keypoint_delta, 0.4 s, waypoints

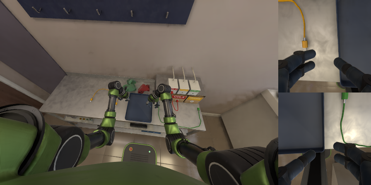R 123 766 363, 6 99 -12, 100 -7 -3, 32, tips 0 -25 146, 12 24 147, -12 24 147. L -153 791 447, -15 98 16, 94 19 -29, 32, tips 0 25 145, 12 -24 147, -12 -24 146. Base. Camera 950, 0 83 56, 100 0 0

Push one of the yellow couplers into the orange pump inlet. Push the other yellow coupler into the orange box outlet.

R499500500496501501505500500t500500500i500501500m500500500 L499500500497500502505501499t500500500i500499500m500500500 B508619498
